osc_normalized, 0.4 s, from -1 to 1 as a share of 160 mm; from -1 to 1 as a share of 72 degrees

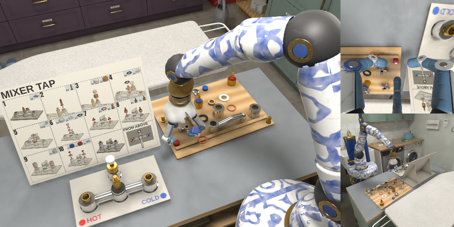R 444 211 106, 0 1 -100, 46 89 1, 48, tips 0 -32 133, 28 16 133, -28 16 133. Base. Camera -121 432 853, 64 -22 -73, -35 -94 -3

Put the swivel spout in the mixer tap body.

[0.192, -0.534, -0.118, -0.001, 0.004, -0.144, 0.33, 0.000, 0.000, 0.000, 0.000, 0.000, 0.000, 0.000, 0.000, 0.000, 0.000, 0.000, 0.000]
